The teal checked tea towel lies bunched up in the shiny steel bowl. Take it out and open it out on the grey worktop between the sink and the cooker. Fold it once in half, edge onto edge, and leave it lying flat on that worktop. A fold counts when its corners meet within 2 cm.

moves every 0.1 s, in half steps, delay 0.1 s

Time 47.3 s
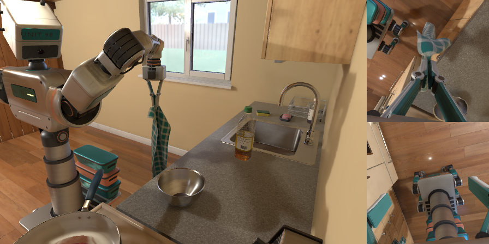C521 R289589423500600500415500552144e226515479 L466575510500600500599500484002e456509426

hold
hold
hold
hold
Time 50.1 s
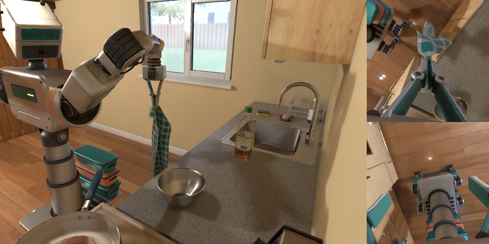C521 R289589423500600500415500552144e226515479 L466575510500600500599500484002e456509426

hold
hold
hold
hold
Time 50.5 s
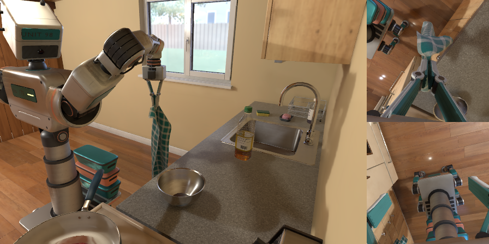C521 R289589423500600500415500552144e226515479 L466575510500600500599500484002e456509426

hold
hold
hold
hold
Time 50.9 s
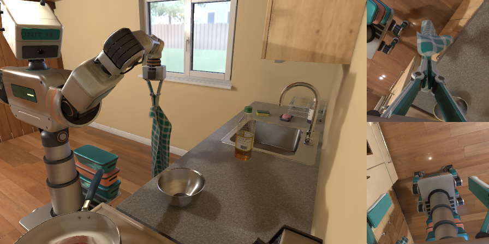C521 R289589423500600500415500552144e226515479 L466575510500600500599500484002e456509426

hold
hold
hold
hold
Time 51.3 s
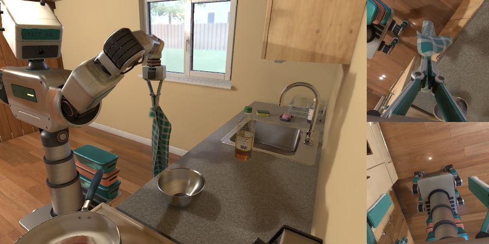C521 R289589423500600500415500552144e226515479 L466575510500600500599500484002e456509426

hold
hold
hold
hold
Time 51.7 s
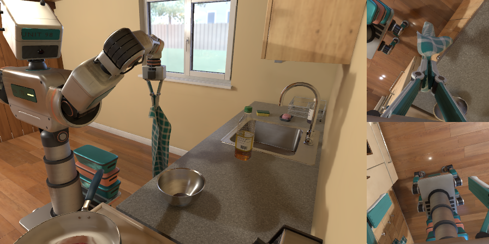C521 R289589423500600500415500552144e226515479 L466575510500600500599500484002e456509426

hold
hold
hold
hold
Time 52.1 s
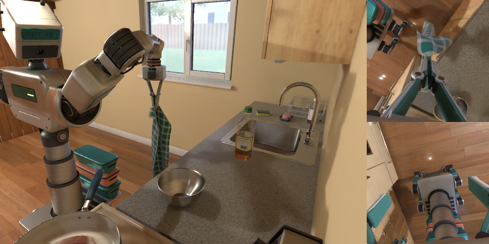C521 R289589423500600500415500552144e226515479 L466575510500600500599500484002e456509426

hold
hold
hold
hold
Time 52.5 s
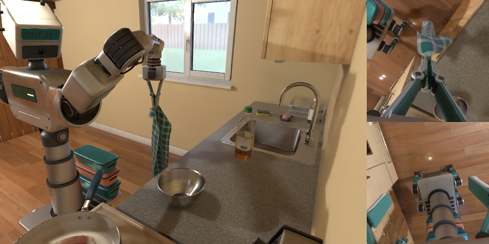C521 R289589423500600500415500552144e226515479 L466575510500600500599500484002e456509426

hold
hold
L502508499500470500500e506508500
L505516496500440500500e516522497
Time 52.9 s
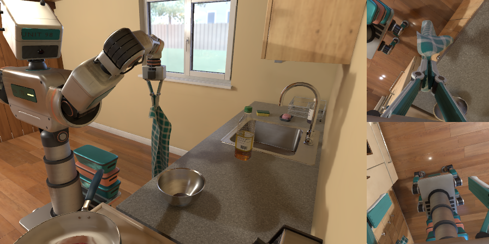C521 R289589423500600500415500552144e226515479 L466575510500600500599500484002e456509426

L506522495500418500500e523532493
L506522495500412500500e526538493
L505522493500410500500e526540493
L505522493500410500500e527544495
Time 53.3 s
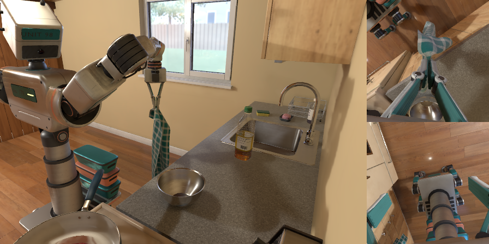C521 R289589423500600500415500552144e226515479 L467578509500600500597500525002e459514425

L505522493500410500500e527546495
L506524495500410500500e526546496
L506524495500410500500e526548496
L505524493499410498500e524548497
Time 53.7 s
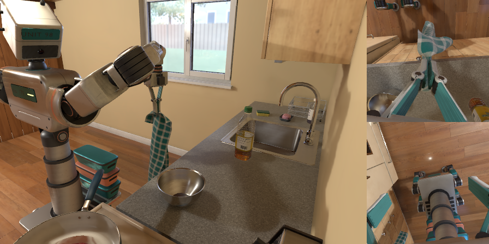C521 R289589423500600500415500552144e226515479 L467582508500600500570500572002e464522424

L505524496499410498500e523546499
L506528495499410498500e521544500
L507532496500410500500e518542500
L509536498500410500500e516540497
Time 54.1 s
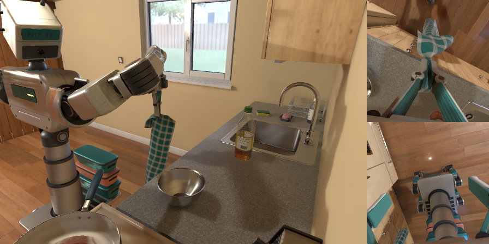C521 R289589423500600500415500552144e226515479 L468587507500600500522500598002e468530423

L510538499500410500500e516542500
L508538501500410500500e515542502
L508538501500410500500e517550501
L507540499500410500500e516552500
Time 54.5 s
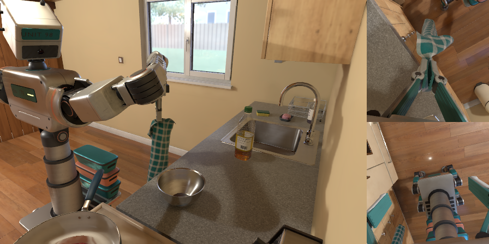C521 R289590423500600500415500552144e226515479 L470593507500600500468500595002e471538423

L509540498500408500500e515556502
L508540501499410498500e513546502
L508538501499410498500e510538502
L507536499499414498500e507534502
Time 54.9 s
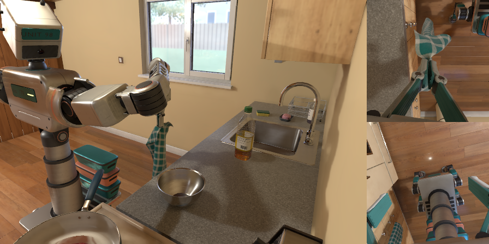C521 R289589423500600500415500552144e226515479 L472600507500600500423500564002e474547424

L506524500500440500500e504524499
L503514500e502512499
L500504500500490500500e500502500
Le500500500
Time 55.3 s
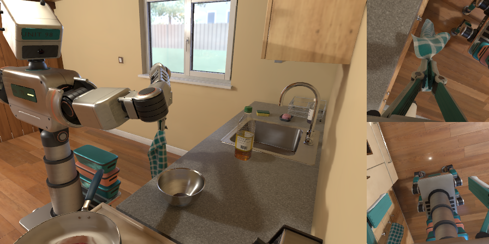C521 R289589423500600500415500552144e226515479 L473605507500600500404500529002e475552424

hold
hold
hold
hold
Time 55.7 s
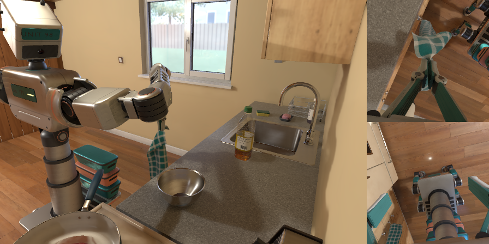C521 R289589423500600500415500552144e226515479 L472605507500600500404500528002e475552424

hold
hold
hold
hold
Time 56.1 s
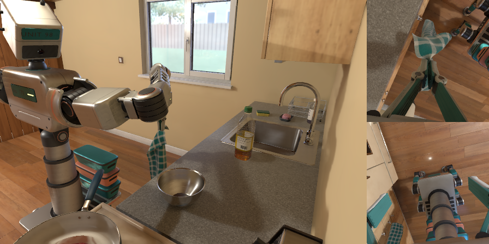C521 R289589423500600500415500552144e226515479 L472605507500600500404500528002e475552424

hold
hold
hold
hold
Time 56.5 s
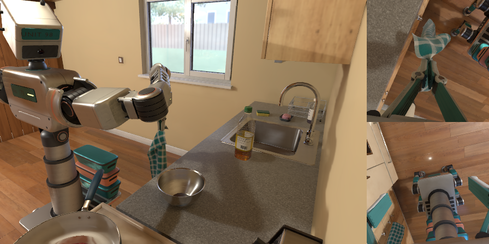C521 R289589423500600500415500552144e226515479 L472605507500600500404500528002e475552424

hold
hold
hold
hold
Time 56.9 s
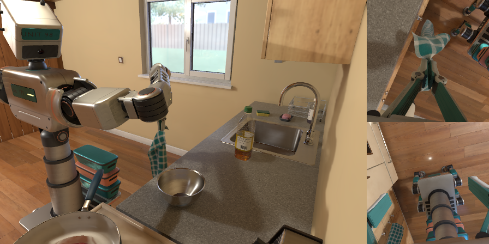C521 R289589423500600500415500552144e226515479 L472605507500600500404500528002e475552424

hold
hold
hold
hold
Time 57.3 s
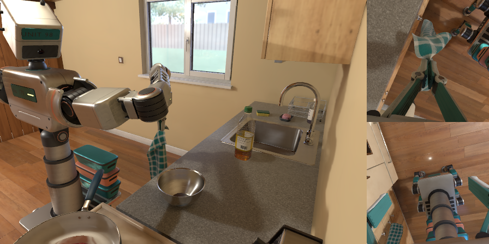C521 R289589423500600500415500552144e226515479 L472605507500600500404500528002e475552424

hold
hold
hold
hold
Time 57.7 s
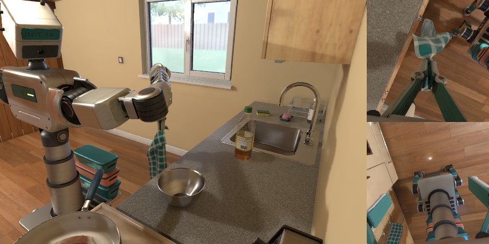C521 R289589423500600500415500552144e226515479 L472605507500600500404500528002e475552424

hold
hold
hold
hold
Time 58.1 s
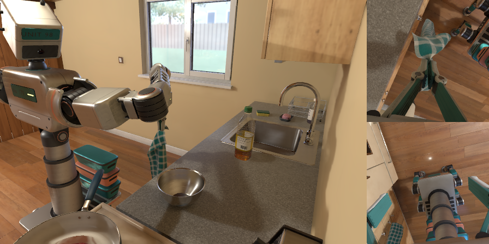C521 R289589423500600500415500552144e226515479 L472605507500600500404500528002e475552424

hold
hold
hold
hold
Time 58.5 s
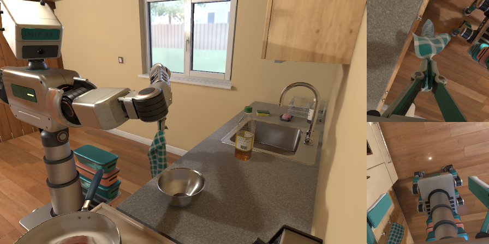C521 R289589423500600500415500552144e226515479 L472605507500600500404500528002e475552424

hold
hold
hold
hold
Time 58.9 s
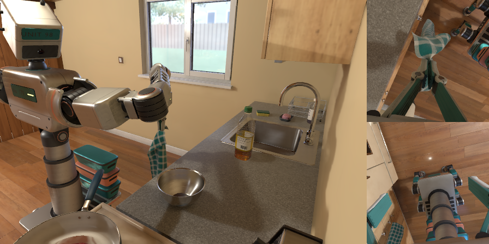C521 R289589423500600500415500552144e226515479 L472605507500600500404500528002e475552424

hold
hold
hold
hold
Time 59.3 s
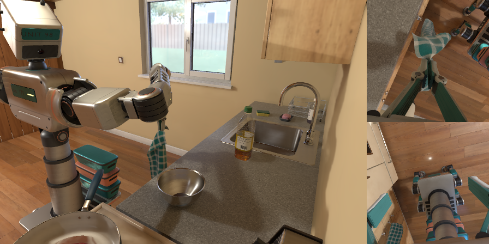C521 R289589423500600500415500552144e226515479 L472605507500600500404500528002e475552424

L519510491e495502491
L538520485500502500500e489496478
L552526478
L555528475500502500500
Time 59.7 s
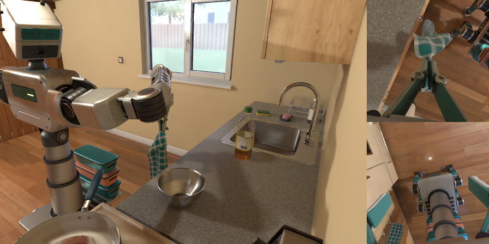C521 R289589423500600500415500552144e226515479 L475607506500600500404500529002e474552422

L557530474500502500500
L557530474502504499500
L554534477
L548536479
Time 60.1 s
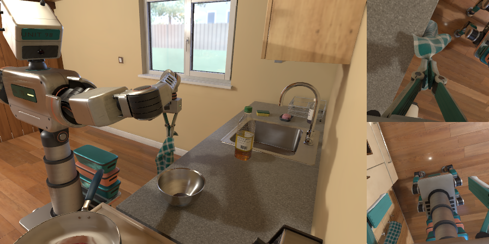C521 R289589423500600500415500552144e226515479 L485612502499600500405499530002e471549419

L535538485499502498500
L525538492
L514540495
L510542496
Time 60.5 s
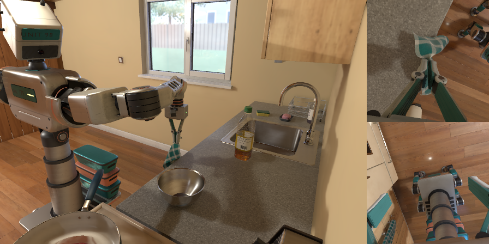C521 R289589423500600500415500552144e226515479 L492619499500600500405500532002e470549417

L506542498
L506542498
L506540498
L507540496
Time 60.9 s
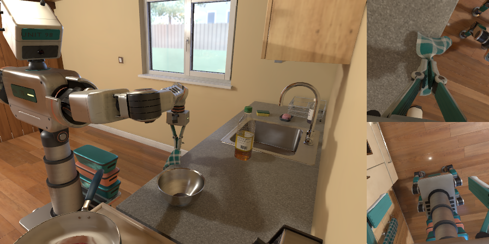C521 R289589423500600500415500552144e226515479 L493626498500600500405500532002e471550418

L507538496
L509534495500504500500
L509532495500506500500
L510530494500508500500
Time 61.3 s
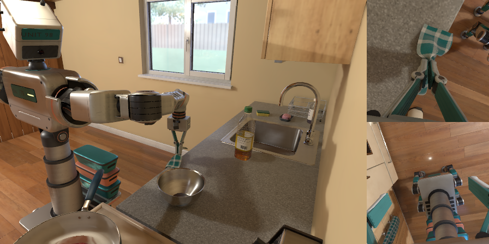C521 R289589423500600500415500552144e226515479 L495633498500600500405500532002e471552418

L512528492502508499500
L512526492502508499500
L509520495
hold
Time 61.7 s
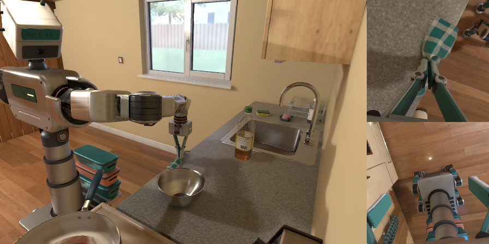C521 R289589423500600500415500552144e226515479 L497638496500600500407500537002e472552418

hold
hold
hold
hold
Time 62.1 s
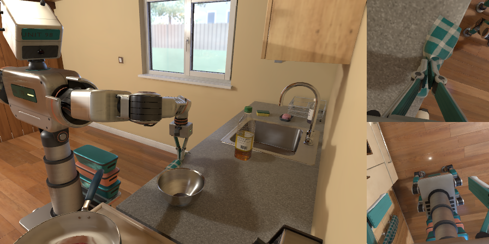C521 R289589423500600500415500552144e226515479 L497639496500600500408500538002e472553418

hold
hold
hold
hold
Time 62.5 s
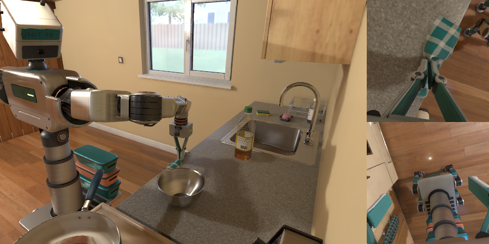C521 R289589423500600500415500552144e226515479 L497639496500600500408500538002e472553418

hold
hold
hold
hold
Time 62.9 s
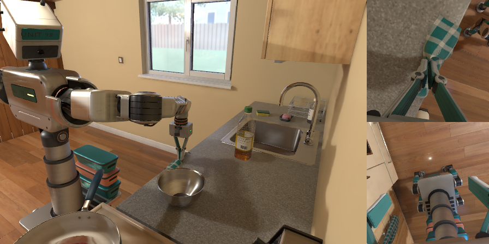C521 R289589423500600500415500552144e226515479 L497639496500600500408500538002e472553418

hold
hold
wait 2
L516500488500504500500
L534500478500508500500
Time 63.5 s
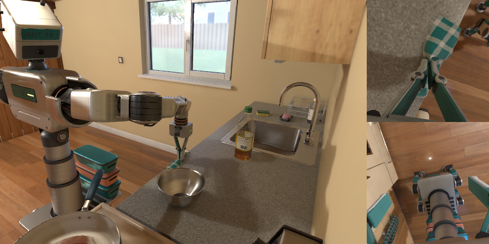C521 R289589423500600500415500552144e226515479 L497639496500600500408500538002e472553418

L547500472500510500500
L550502469500510500500
L550502469500510500500
L550502469499510498500
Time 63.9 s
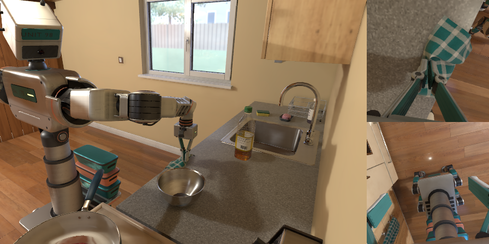C521 R289589423500600500415500552144e226515479 L504640492500600500410500543002e471552418

L552500468499510498500
L556500467499510496500
L560500463496508493500
L568500459494506487500
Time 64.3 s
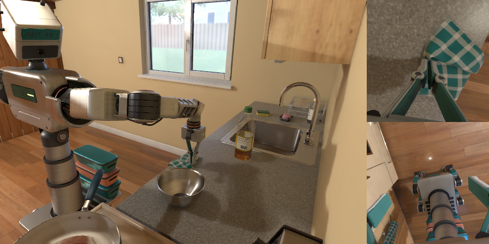C521 R289589423500600500415500552144e226515479 L513640486500600500412500548002e471551417

L571500456491504484500e502494506
L572500455490504482500e504496507
L574500454490504482500
L569500458491504484500
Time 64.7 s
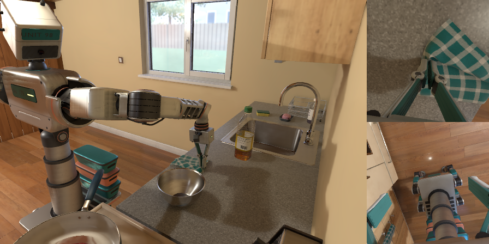C521 R289590423500600500415500552144e226515479 L525640479508600495414509551002e471551418

L549500471
L524500485
L507500496497500497500
L502500499
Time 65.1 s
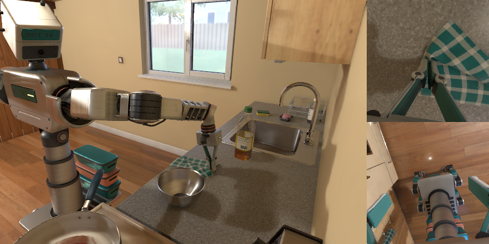C521 R289589423500600500415500552144e226515479 L534640473514599491416517552002e471552418

hold
hold
hold
hold
